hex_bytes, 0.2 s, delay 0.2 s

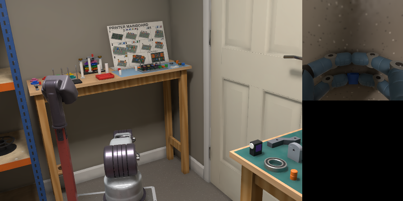R -205 1274 1574, 1 100 -3, -97 0 -25, 0, tips 19 -7 131, 18 6 131, -18 17 130, -18 -16 130. Base. Camera 1272, -2 32 95, 100 6 0

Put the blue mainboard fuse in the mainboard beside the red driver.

8098037D1800800800FFB800800800800800800800800800800800800800800800
